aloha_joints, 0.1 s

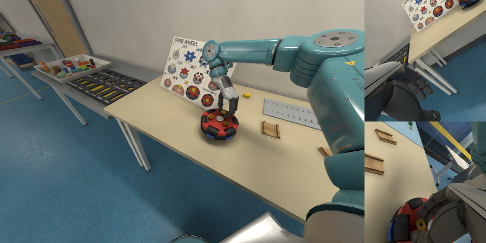R joints 123 41 -118 73 127 -116 -150, 481 -337 90, -4 0 -100, -100 1 4, 26, tips 15 26 124, 24 68 125, 7 68 125. L joints -9 75 60 131 105 -90 1, 363 361 172, 0 0 -100, -82 58 0, 31, tips 15 -24 125, 24 -70 126, 6 -70 125. Torso joints 201. Base. Head -23 44. Camera 191 -31 407, 66 -27 -70, -38 -92 0
[-0.150, 1.312, 1.050, 2.288, 1.833, -1.576, 0.011, 0.33, 0.015, -0.024, 0.125, 0.024, -0.070, 0.126, 0.006, -0.070, 0.125, 2.145, 0.724, -2.065, 1.277, 2.221, -2.016, -2.620, 0.28, 0.015, 0.026, 0.124, 0.024, 0.068, 0.125, 0.007, 0.068, 0.125, 0.201, 0.000, 0.000, 0.000, -0.394, 0.773]

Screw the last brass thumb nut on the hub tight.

[-0.149, 1.313, 1.051, 2.288, 1.834, -1.577, 0.011, 0.33, 0.015, -0.024, 0.125, 0.024, -0.070, 0.126, 0.006, -0.069, 0.125, 2.145, 0.724, -2.065, 1.278, 2.220, -2.014, -2.614, 0.23, 0.015, 0.029, 0.124, 0.024, 0.065, 0.125, 0.007, 0.064, 0.125, 0.200, 0.000, 0.000, 0.000, -0.391, 0.773]
